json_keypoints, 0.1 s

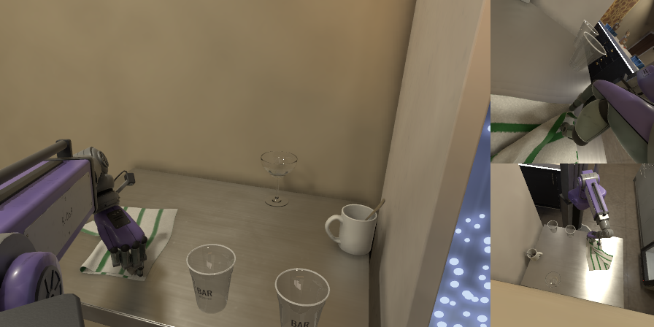R 425 -213 19, 1 1 -100, -93 -37 -2, 10, tips 15 27 122, 15 69 123, 7 36 87, -9 31 78, -18 32 70. Camera -254 -112 526, 81 -44 -38, -47 -88 2
{"arm": {"points": [423.0, -213.6, 138.6, 438.9, -207.3, 18.9, 410.6, -218.6, 18.4], "thumb": [15.3, 26.9, 121.8], "index": [15.2, 68.5, 123.0], "middle": [6.7, 36.3, 86.7], "ring": [-8.9, 31.4, 78.2], "little": [-17.9, 32.1, 69.7]}}

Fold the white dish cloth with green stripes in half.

{"arm": {"points": [415.4, -214.8, 139.2, 431.7, -209.3, 19.4, 402.7, -219.3, 19.0], "thumb": [15.3, 27.1, 121.8], "index": [15.4, 68.5, 122.9], "middle": [6.7, 36.4, 86.9], "ring": [-8.9, 31.2, 77.5], "little": [-17.8, 32.4, 70.6]}}
